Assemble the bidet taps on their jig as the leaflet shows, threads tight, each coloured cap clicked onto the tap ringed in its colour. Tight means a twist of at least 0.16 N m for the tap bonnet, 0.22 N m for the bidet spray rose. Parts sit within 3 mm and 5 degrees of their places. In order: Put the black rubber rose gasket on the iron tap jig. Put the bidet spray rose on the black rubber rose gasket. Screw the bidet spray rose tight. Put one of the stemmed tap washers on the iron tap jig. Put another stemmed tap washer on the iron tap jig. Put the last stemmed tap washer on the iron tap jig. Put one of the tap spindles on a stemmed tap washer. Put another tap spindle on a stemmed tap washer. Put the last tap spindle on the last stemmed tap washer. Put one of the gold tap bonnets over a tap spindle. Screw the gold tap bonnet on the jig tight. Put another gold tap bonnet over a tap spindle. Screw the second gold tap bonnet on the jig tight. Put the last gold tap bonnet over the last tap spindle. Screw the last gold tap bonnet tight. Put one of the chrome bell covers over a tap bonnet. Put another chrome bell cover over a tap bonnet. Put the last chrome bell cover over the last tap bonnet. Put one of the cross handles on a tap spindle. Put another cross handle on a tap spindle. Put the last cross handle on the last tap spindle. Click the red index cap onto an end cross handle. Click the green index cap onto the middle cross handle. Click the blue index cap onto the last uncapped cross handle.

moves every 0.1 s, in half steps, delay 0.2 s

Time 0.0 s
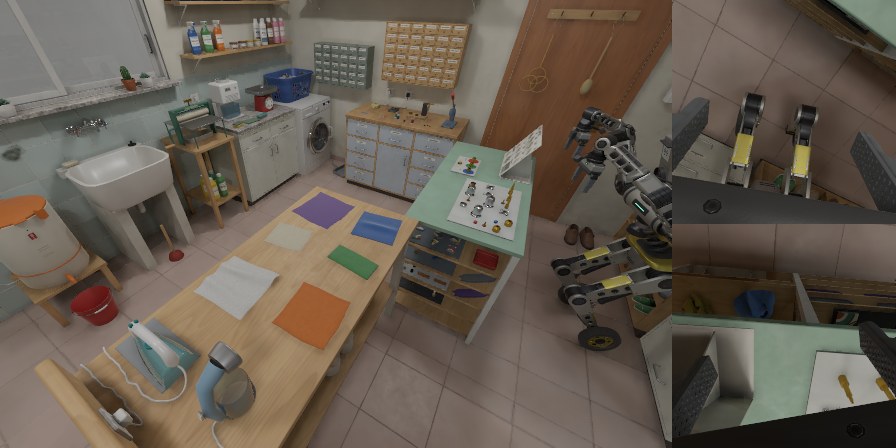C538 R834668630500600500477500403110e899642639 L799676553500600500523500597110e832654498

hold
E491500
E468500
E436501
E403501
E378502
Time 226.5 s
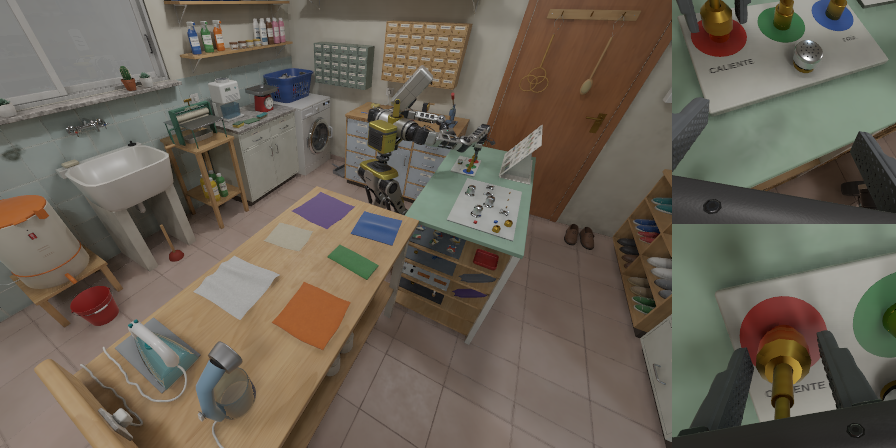C538 R755726733500600500459500409051e702678684 L717711755534563430410500456110e628670809

R500500500500398500500
R500500500500398500500
R502500500500398500500
R500500500500398500500
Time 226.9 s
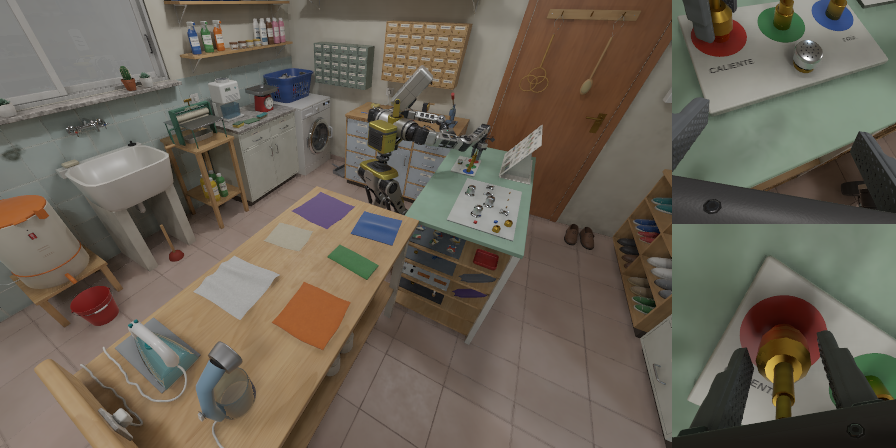C538 R755726733500600500534500406051e703677684 L717711755534563430410500456110e628670809

R500500500500398500500
R500500500500398500500
R500500500500398500500
R500498500500398500500
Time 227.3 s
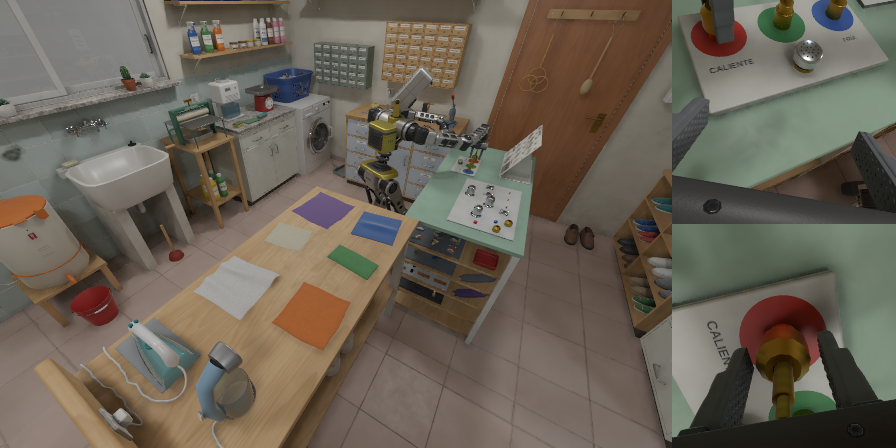C538 R755726733500600500590500457051e703675683 L717711755534563430410500456110e628670809

R500498500500398500500e500502500
R500500500500398500500
R498502500500398500500
R500498500500398500500
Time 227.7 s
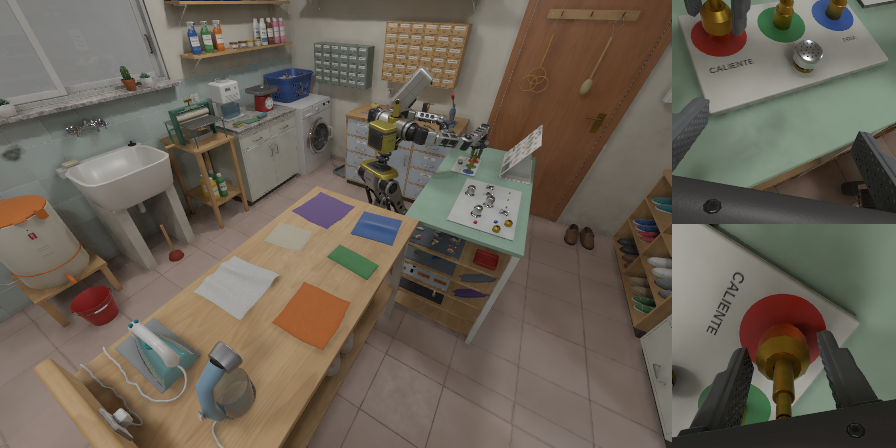C538 R755726733500600500591500541051e703675683 L717711755534563430410500456110e628670809

R500500500498398500500
R500500500500398500500
R500500500500398500500
R500500498500408500500
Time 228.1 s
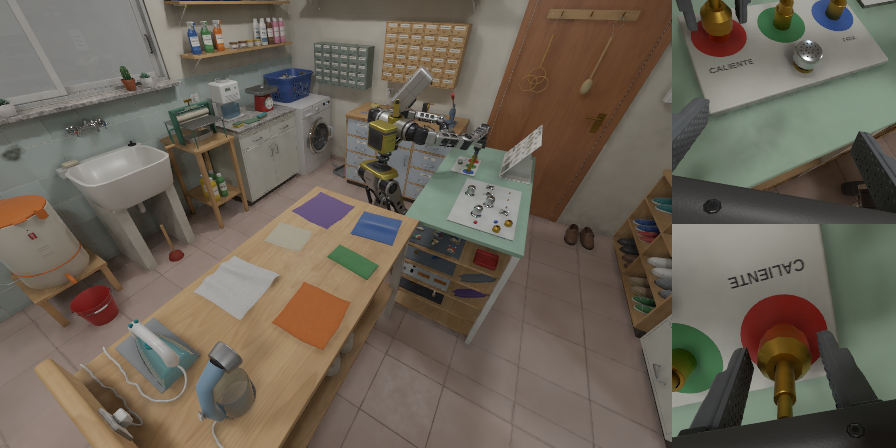C538 R755726733500600500536500593051e703673682 L717711755534563430410500456110e627670809

R500500500500424500500
R500500500500454500500
hold
hold
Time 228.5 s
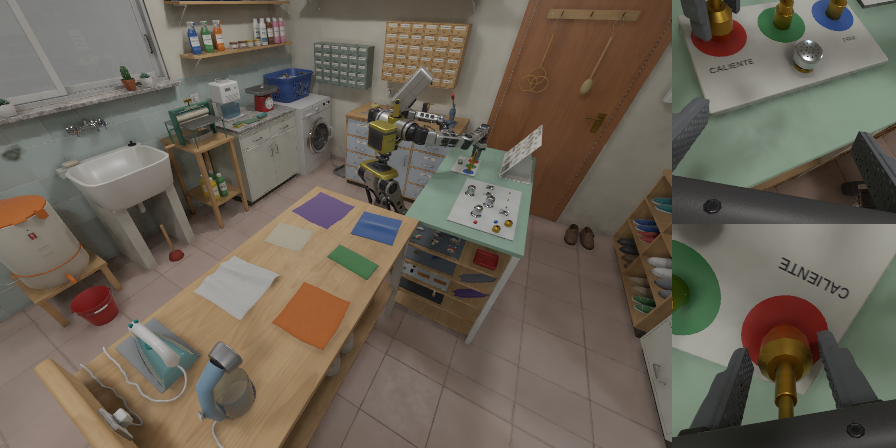C538 R755726733500600500482500598051e704673682 L717711755534563430410500456110e627670809

R500500500500500500496
hold
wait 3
R500500500500500500496
hold
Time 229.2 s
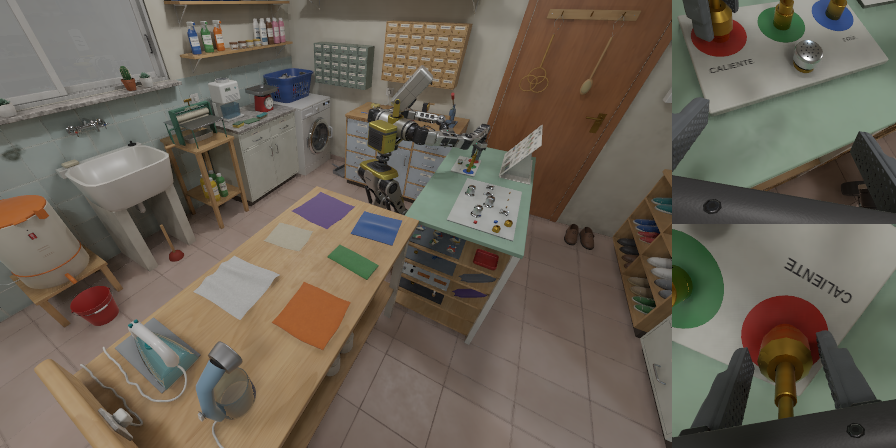C538 R755726733500600500481500598047e704673682 L717711755534563430410500456110e627670809

R500500500500500500496
hold
R500500500500500500496
hold
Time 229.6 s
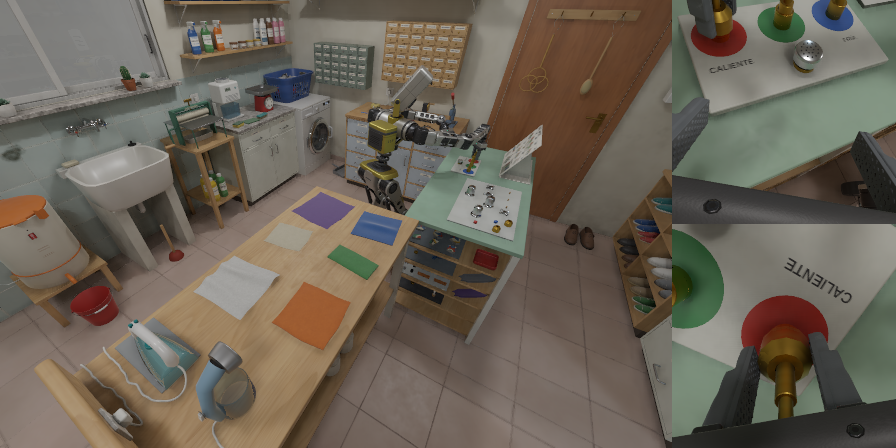C538 R755726733500600500481500598039e704673682 L717711755534563430410500456110e627670809

R500500500498502500496
hold
R500500500500500500500
R500500500500502500500
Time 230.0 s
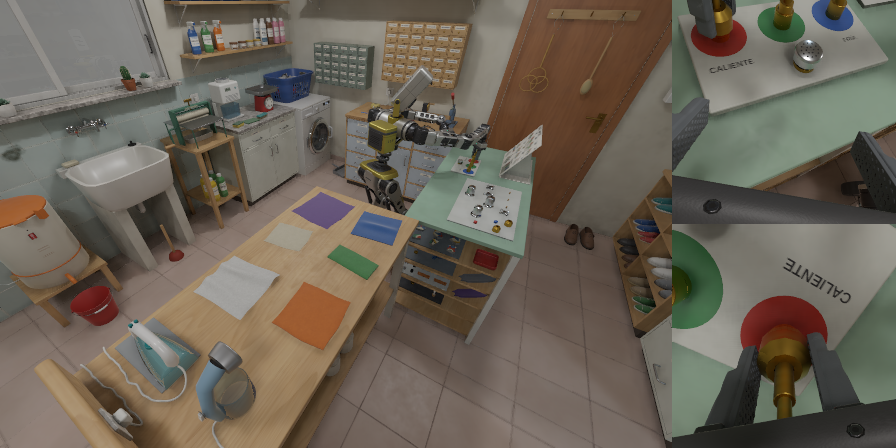C538 R755726733500600500481500598037e704673682 L717711755534563430410500456110e627670809

R500500500500520500500
R502500500500542500500
R502500500500568500500
R502502500500590500500
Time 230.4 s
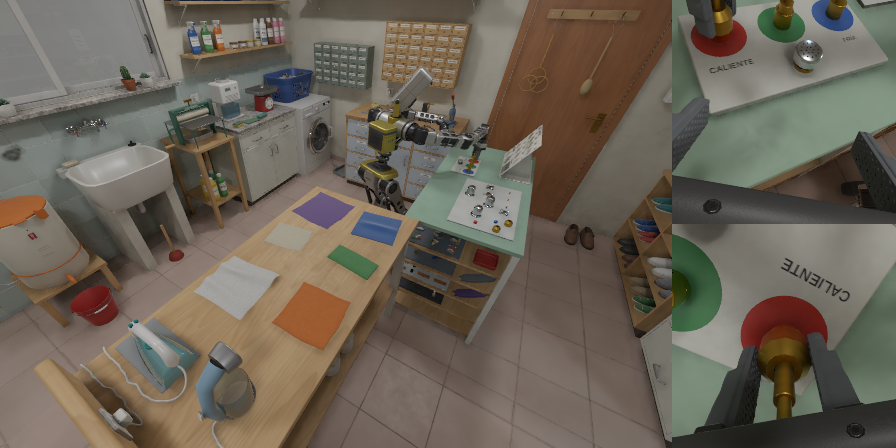C538 R755726733500600500488500599037e704673682 L717711755534563430410500456110e628670809

R502502500500598500500
R501502498500598500500
R501502498500600500500
R501502498500600500500
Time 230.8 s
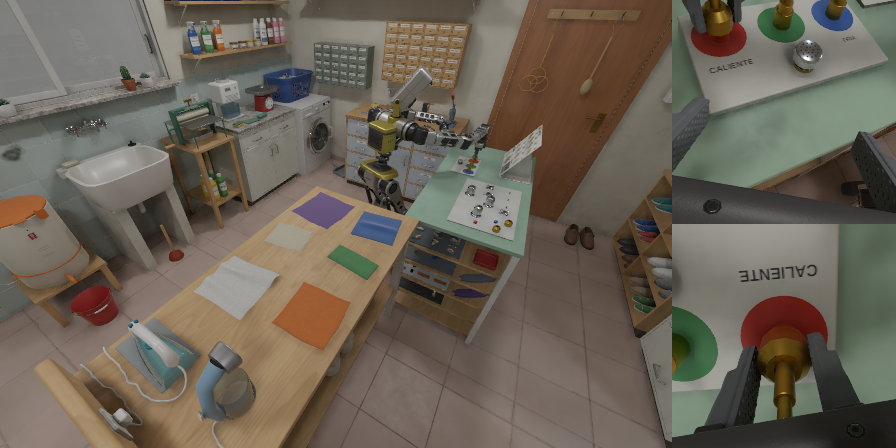C538 R755726733500600500555500584037e703673683 L717711755534563430410500456110e627670809

R501502498500598500500
R501502498500598500500e498512500
R500502498500600500500e496512501
R500502498500600498500e498508500
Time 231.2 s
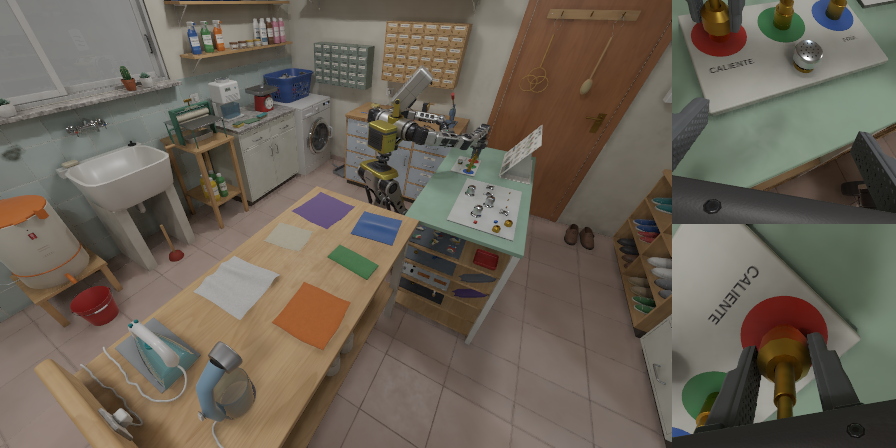C538 R755726733500600500594500533037e703674683 L717711755534563430410500456110e627670809

R500502498500598500500e498506500
R500502498500598500500
R500502498500600500500
R500502498500600500500
